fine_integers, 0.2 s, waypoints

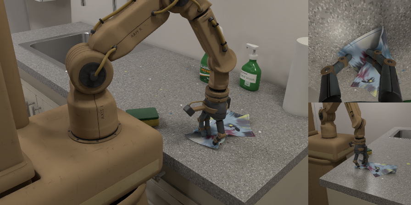R 359 -103 15, 2 6 -100, 31 95 6, 29, tips 0 -23 121, 10 20 123, -10 20 123. Camera -255 -535 505, 60 65 -46, 73 -68 0
35913,-10327,1494,4928,30937,909,2901,0,-2346,12104,967,2006,12315,-967,1984,12325

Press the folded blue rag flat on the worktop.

35986,-10079,1320,4937,30980,780,4543,0,-3556,12196,967,2494,12312,-967,2384,12325
